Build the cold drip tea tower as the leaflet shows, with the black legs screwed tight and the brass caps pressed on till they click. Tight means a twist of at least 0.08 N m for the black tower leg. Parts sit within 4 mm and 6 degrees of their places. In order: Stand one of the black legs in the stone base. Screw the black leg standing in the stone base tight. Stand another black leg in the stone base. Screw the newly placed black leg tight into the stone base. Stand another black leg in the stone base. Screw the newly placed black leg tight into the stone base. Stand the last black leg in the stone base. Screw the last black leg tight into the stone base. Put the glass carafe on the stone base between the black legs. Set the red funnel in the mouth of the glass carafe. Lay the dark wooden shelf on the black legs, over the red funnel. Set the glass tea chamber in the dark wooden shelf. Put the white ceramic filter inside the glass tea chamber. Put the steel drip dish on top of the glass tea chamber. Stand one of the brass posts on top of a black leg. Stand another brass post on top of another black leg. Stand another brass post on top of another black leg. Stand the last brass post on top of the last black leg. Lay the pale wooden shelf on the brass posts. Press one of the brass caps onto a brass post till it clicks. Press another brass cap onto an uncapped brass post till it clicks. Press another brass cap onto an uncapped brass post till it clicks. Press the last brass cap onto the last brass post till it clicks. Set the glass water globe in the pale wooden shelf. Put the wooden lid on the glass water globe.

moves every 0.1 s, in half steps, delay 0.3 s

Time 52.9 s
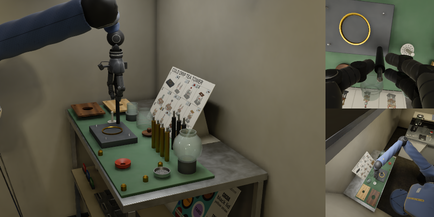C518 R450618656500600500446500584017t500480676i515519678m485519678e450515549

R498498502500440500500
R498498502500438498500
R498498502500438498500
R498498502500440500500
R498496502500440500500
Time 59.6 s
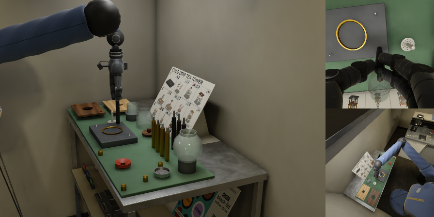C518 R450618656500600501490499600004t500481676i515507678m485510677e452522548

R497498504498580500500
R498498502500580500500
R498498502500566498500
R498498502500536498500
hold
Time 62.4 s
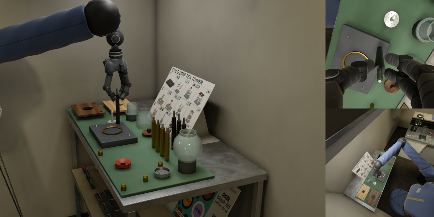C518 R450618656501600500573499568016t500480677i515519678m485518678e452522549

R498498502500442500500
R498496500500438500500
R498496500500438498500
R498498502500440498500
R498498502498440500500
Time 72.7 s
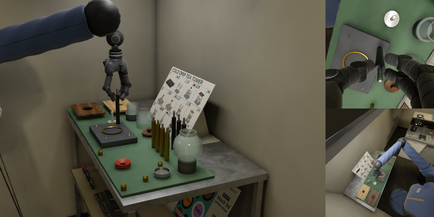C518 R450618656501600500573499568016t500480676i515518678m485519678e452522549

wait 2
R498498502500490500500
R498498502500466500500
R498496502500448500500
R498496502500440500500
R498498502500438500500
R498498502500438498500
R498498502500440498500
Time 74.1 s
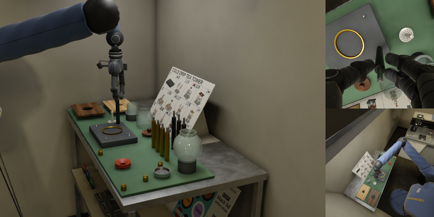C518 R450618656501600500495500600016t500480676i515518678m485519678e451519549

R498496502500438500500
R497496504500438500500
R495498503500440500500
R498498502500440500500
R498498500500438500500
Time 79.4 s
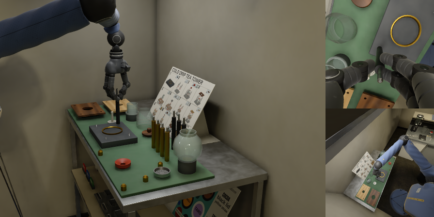C518 R450618655499600500425499434005t500482677i515509678m485510678e448511549

R496496501500578500500
R498496500500580500500t500508497i500495498m500494498
R498496502500580500500
R496496501500578500500
R496496501500578500500
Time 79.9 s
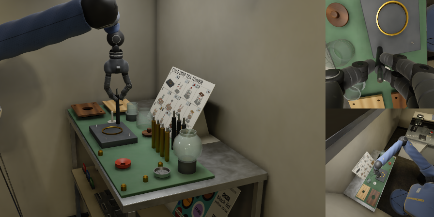C518 R450618655500600501400500499005t500482677i515509678m485510678e450517548

R498498502500580500500
R498498502500580500500
R498496502500578500500
R498496502500578500500
R496498501500580500500
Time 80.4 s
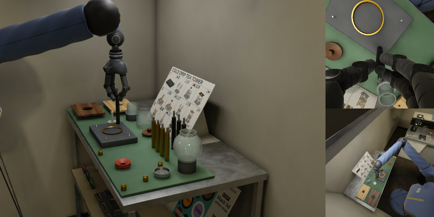C518 R450618655500600501426499567005t500482677i515509678m485510678e452522548

R496498501500580500500
R498496502500578500500
R498496502500578500500
R498498502500580500500
R498496502500580500500
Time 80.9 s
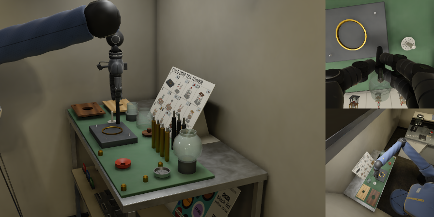C518 R450618655501600501491499600005t500482677i515509678m485510678e452523548

R498496502500578500500
R498498502500578500500
R498496502500566500500
R498496502500536500500
hold
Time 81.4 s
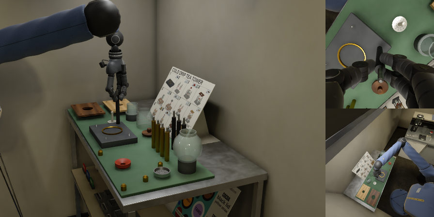C518 R450618656501600500561499579005t500482677i515509678m485509678e452522548

R498496502500502500500t500505498i500497498m500496498
hold
hold
R498498502t500503499i500498499m500498499
Rt500501500i500499500m500499500
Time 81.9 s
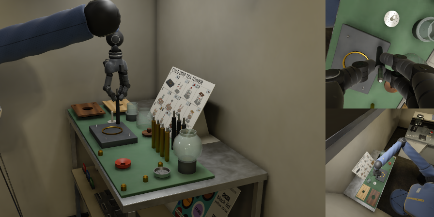C518 R450618656501600500573499568005t500482677i515509677m485510678e452522548

Rt500499500i500501500m500501500
Rt500497500i500503500m500503500
Rt500496500i500504500m500504500
Rt500496500i500504500m500504500
Rt500499500i500503500m500503500
Rt500502500i500505500m500505500
hold
Ri500504500
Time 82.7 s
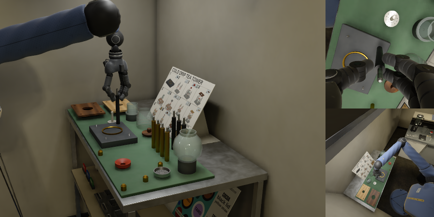C518 R450618656501600500573499568015t500477677i515514678m485514678e452522548

Rm500502500
hold
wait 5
R498496502500490500500
R498496502500466500500
R498498502500448500500
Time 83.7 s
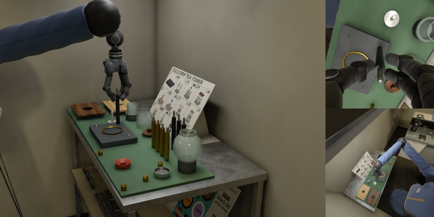C518 R450618656501600500573499568017t500480677i515519678m485519678e452522548

R498498502500440500500
R498498502500438500500
R498498502500438500500
R498498502500438500500
R498498500500440498500
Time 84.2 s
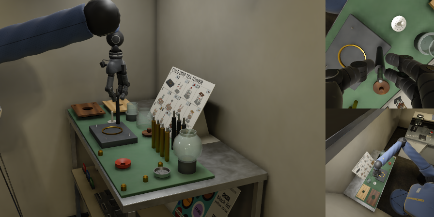C518 R450618656500600501541499591017t500480677i515519678m485519678e451521548

R498498500500440498500
R498498502498440500500
R498498502498440500500
R497498504500438500500
R496496501500438500500
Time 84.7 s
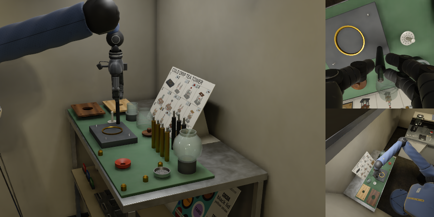C518 R450618655501600501484499599017t500479677i515519678m485519678e451519548

R496496501500438500500
R498496502500440500500
R498498502500440500500
R498498502500438500500
R498498502500438500500
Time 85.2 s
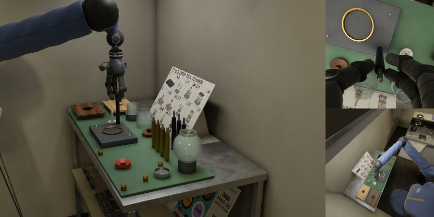C518 R449618655500600501432499574017t500479677i515519678m485519678e450517548

R498498502500440500500
R498498502500440498500
R498498502500438498500
R498496502500438500500
R498496502498440500500
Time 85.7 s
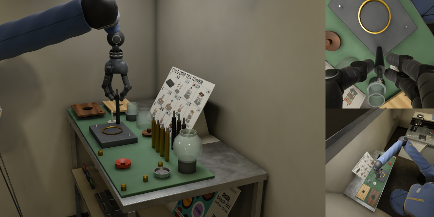C518 R450618655499600501403499525017t500479677i515519678m485519678e450515548

R498498502498440500500
R498498502500440500500
R498498502500440500500
R496498499500438500500
R498498502500448500500
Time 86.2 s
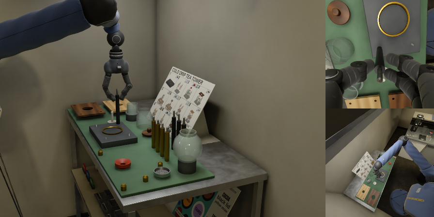C518 R450618655499600500405499467017t500479677i515519678m485519678e449513549

R498498502500472500500
hold
R498496500
hold
hold
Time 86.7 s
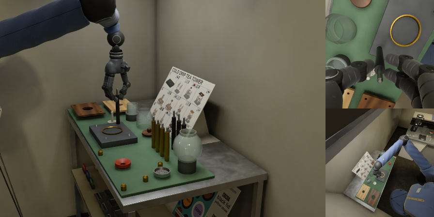C518 R450618655499600500427499432017t500479677i515519678m485519678e448511550

R498498502
hold
Rt500501499
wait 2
Ri500496500m500496500
Rt500499500
Ri500496500m500496500
Ri500496500m500495500
Ri500496500
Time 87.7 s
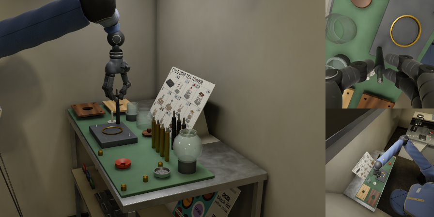C518 R450618655499600500427499432014t500479676i515517678m485516678e448511550

Ri500496500m500495500
Ri500496500m500495500
Ri500496500m500495500
Ri500496500m500501500
Rt500502500i500499500m500498499
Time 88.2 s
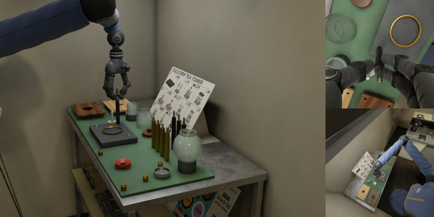C518 R450618655499600500427499432010t500479676i515511678m485511678e448511550

Rt500503499i500499499m500497498
hold
Rt500504499i500498499m500496499
Rt500505499i500497499m500495499
hold
Rt500505498i500497499m500495498
Ri500497499m500494498
Rt500505498
Ri500496499
Rt500506498
hold
hold
hold
Ri500496498m500494497
hold
Rt500507498
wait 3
R498498502500510500500
R498498502500534500500
R498498502500554498500
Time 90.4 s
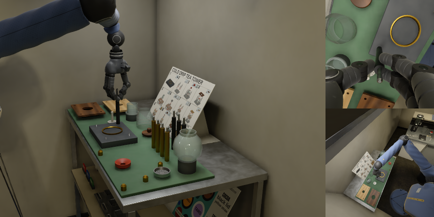C518 R450618655499600500427499432005t500481676i515508677m485509678e448511550

R498498502500550498500m500493497
R498498502500528500500
hold
hold
Rt500505498m500494498e506516499
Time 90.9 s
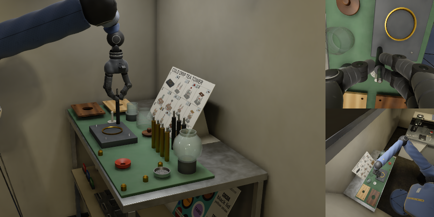C518 R450618655500600500408500460005t500481676i515508677m485509678e449514549

Rt500502499i500498499m500497499
Rt500499500i500501500m500501500
Rt500498500i500502500m500502500
Rt500497500i500503500m500503500
Rt500496500i500504500m500504500
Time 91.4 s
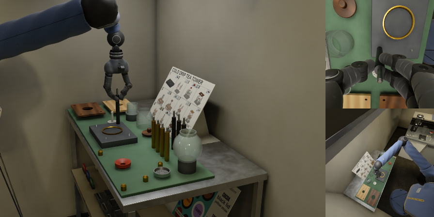C518 R450618655499600500408499461007t500480676i515509678m485510678e450516549

Rt500498500
Rt500501500
Rt500503500i500506500m500505500
hold
hold
hold
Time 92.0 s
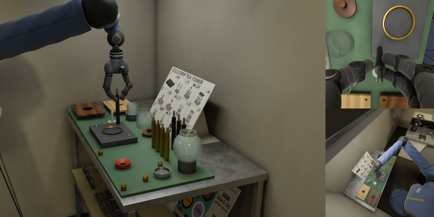C518 R450618655499600500408499461013t500479676i515514678m485515678e450516549

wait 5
Rt500505500i500496500m500494499
hold
Rt500499500m500494500
Ri500496500m500496500
Ri500496500m500496500
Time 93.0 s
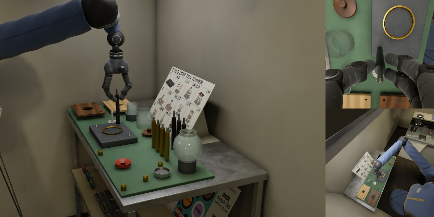C518 R450618655499600500408500461011t500482677i515516678m485515678e450516549

Ri500496500m500495500
Ri500496500m500499500
Ri500496500m500501500
Rt500501500i500501500m500498499
Rt500504499i500499499m500496499
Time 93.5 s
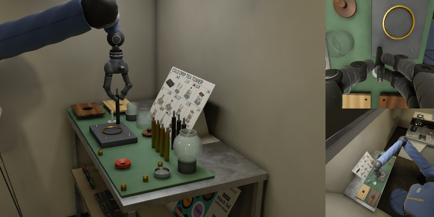C518 R450618655499600500408499461009t500479677i515511678m485511679e450516549

hold
Ri500498499m500496499
Rt500504498i500498499m500495498
Ri500497499
Rm500495498
Rt500504499
Rm500495498
R498496502
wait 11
R498496502500504500500
R498496502500516500500
R498496502500526500500
R498496502500530500500
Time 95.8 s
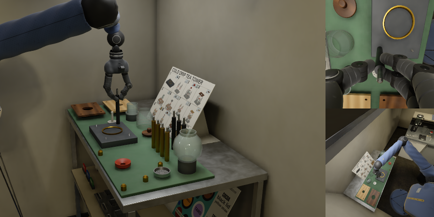C518 R450618655499600500407499462006t500481676i515510677m485510678e450516549

R498496502500532500500
R498498502498532500500
R498498500498530500500
R498496502500530498500
R498496502500532498500
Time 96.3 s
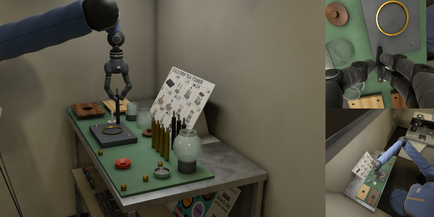C518 R450618655499600500401499489006t500481676i515509677m485510678e451518549

R498496502500530500500
R498498502500530500500
R496498501500530500500
R496496501500530500500
R498496502498530500500
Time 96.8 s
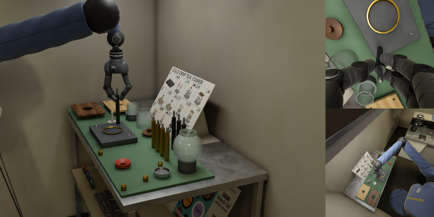C518 R450618655500600501402500518006t500482676i515510677m485510678e451520548

R498498502498532500500
R498498502500532500500
R498496500500530500500
R498496500500530500500
R498498502500526500500t500504498i500497499
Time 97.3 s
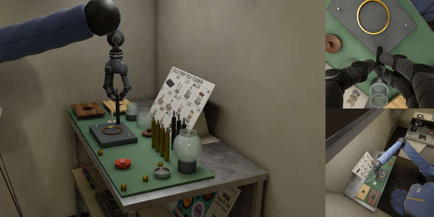C518 R450618655500600500411499546006t500481676i515509677m485510678e452522549

hold
hold
R498496502500502500500
R498496502500526500500
R498496502498558500500
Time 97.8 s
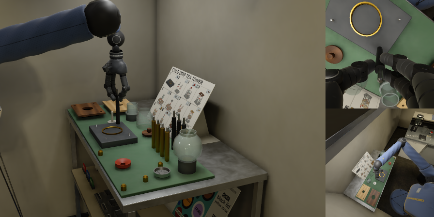C518 R450619655499600500420499560005t500482676i515509677m485510678e452522548

R498496502498574500500
R498498502500576500500t500505498m500494498
R498496502500576498500t500506498i500496498
R498496502500578500500
R496498501500578500500i500495498m500494498
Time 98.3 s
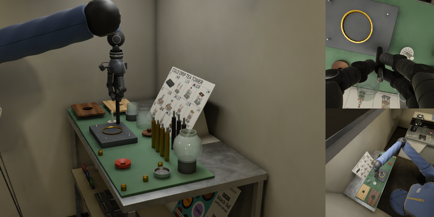C518 R450619656499600500459499591005t500481676i515509677m485509678e452522548

R498496502498576500500t500507498
R498496502498576500500
R498496502500578500500
R498496500500576500500
R498498502500574500500
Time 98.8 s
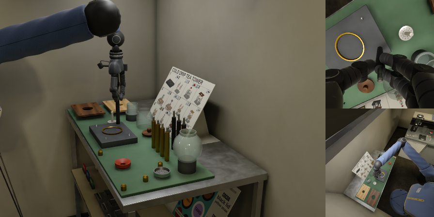C518 R450619656500600500530500595005t500482676i515509677m485509678e452522549

R498498502500550500500
R498496502500520500500
Rt500505498i500497499
Rt500504498m500496498
R498498502i500498499
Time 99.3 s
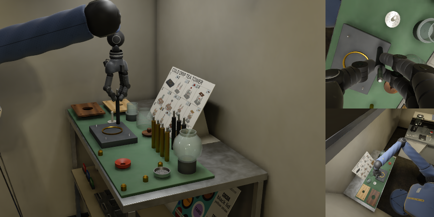C518 R450618656500600500573500568004t500482676i515509677m485509678e452522548

Rt500504499i500499500m500498499
Rt500502500i500504500m500504500
Rt500500501i500508500m500508500
Rt500499500i500509500m500509500
Ri500507501m500507500
Ri500503501
Rm500501500
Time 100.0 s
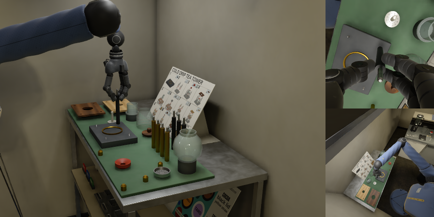C518 R450618656500600500573500568012t500481677i515515677m485515678e452522548

Rt500501500
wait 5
R498498502500492500500
R498498502500468500500
R498498502500446500500
R498496502500438500500t500501499
R498496502500438500500
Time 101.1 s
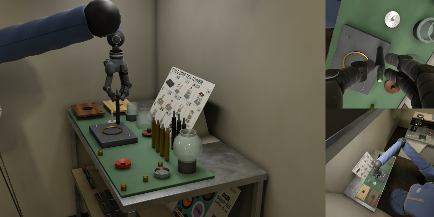C518 R450619656499600500569500572015t500480677i515518678m485518678e452522548

R498498502500440500500
R498498502500440500500t500502500
R498498502500438500500
R498498502500438500500
R498498502500438498500
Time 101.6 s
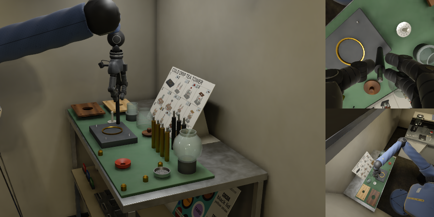C518 R450619656499600500519500598015t500480676i515518678m485518678e451520549

R498498502500440498500
R498496502500440500500
R497496504500438500500
R497498504500438500500
R496498501500438500500t500501500
